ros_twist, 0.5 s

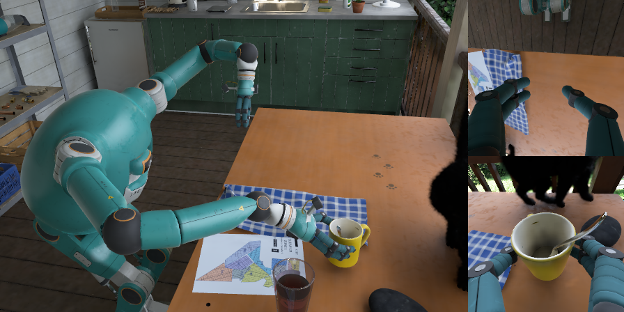R 788 -222 97, 86 22 -47, 24 -97 -2, 70, tips 0 -46 145, 12 42 147, -12 42 146. L 442 236 171, 1 -35 -94, 1 94 -35, 50, tips 0 34 146, 12 -33 147, -12 -33 147. Camera 736 -1013 783, -22 83 -50, 97 24 -4

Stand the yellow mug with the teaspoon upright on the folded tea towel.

right_twist: {linear: {x: -0.005, y: 0.002, z: 0.019}, angular: {x: 0.00, y: 0.00, z: 0.00}}
right_gripper: {position: 0.055}
right_thumb: {thumb_x: 0.000, thumb_y: 0.000, thumb_z: 0.000}
right_index: {index_x: 0.000, index_y: 0.000, index_z: 0.000}
right_middle: {middle_x: 0.000, middle_y: 0.000, middle_z: 0.000}
left_twist: {linear: {x: 0.000, y: 0.000, z: 0.000}, angular: {x: 0.00, y: 0.00, z: 0.00}}
left_gripper: {position: 0.050}
left_thumb: {thumb_x: 0.000, thumb_y: 0.000, thumb_z: 0.000}
left_index: {index_x: 0.000, index_y: 0.000, index_z: 0.000}
left_middle: {middle_x: 0.000, middle_y: 0.000, middle_z: 0.000}
